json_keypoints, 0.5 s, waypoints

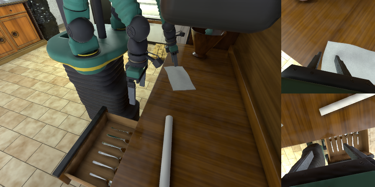R 370 -304 358, 0 0 -100, 0 -100 0, 110. L 480 163 271, 31 12 -94, 41 -91 2, 48. Camera 513 -698 751, -23 69 -69, 94 33 2
{"right": {"points": [370.7, -304.0, 478.3, 370.5, -238.8, 358.5, 370.5, -368.8, 358.2]}, "left": {"points": [443.1, 148.6, 384.3, 494.3, 132.2, 271.7, 466.6, 194.4, 270.7]}}

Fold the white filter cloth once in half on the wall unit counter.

{"right": {"points": [370.5, -304.5, 478.1, 370.4, -239.3, 358.2, 370.4, -369.3, 358.0]}, "left": {"points": [443.8, 151.3, 376.4, 495.5, 135.3, 264.0, 467.7, 197.5, 263.1]}}
